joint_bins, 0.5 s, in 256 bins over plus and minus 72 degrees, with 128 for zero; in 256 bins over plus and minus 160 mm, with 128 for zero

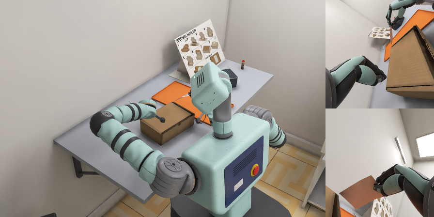R joints -2 45 -4 126 -47 -46 105, 504 -371 150, 92 -20 -34, 33 -8 94, 0, tips 13 36 103, 18 44 104, 4 45 104. L joints 109 32 -96 97 51 -41 76, 542 -117 134, 33 -13 -93, -52 80 -30, 0, tips 11 -40 102, 18 -38 104, 4 -40 104. Torso joints 207. Base. Camera -404 751 1098, 57 -58 -59, -71 -71 0

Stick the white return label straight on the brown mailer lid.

137 119 105 134 119 127 121 0 128 128 128 128 128 128 128 128 128 131 109 126 104 136 137 118 0 128 129 128 128 128 128 128 128 128 128 128 128 128
